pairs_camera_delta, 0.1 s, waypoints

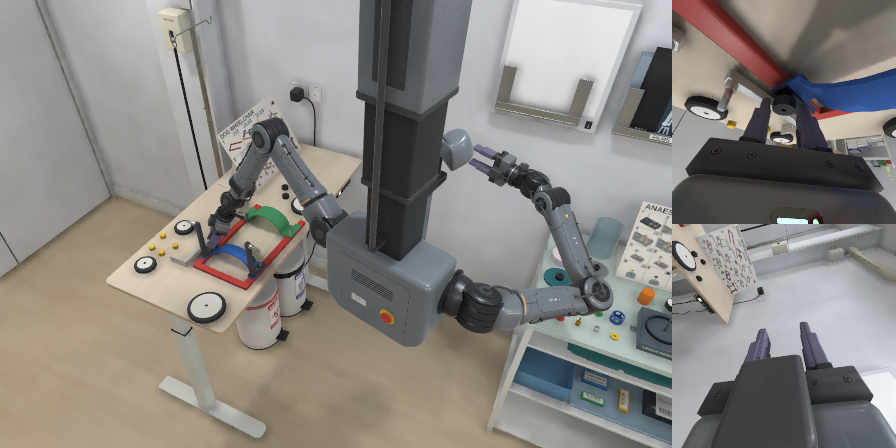R 452 -221 1605, -71 -51 49, 5 -73 -68, 44. L -472 66 1891, -48 73 49, 22 64 -74, 37. Base. Camera 2228, -1 -75 -66

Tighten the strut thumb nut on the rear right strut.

R: position x=+0 y=+0 z=+1 rotation rx=-0.5 ry=-0.3 rz=-0.3 | L: position x=+0 y=+1 z=-1 rotation rx=-0.2 ry=-33.2 rz=-29.1 | base forward=+0 left=+0 turn_left=+0.0
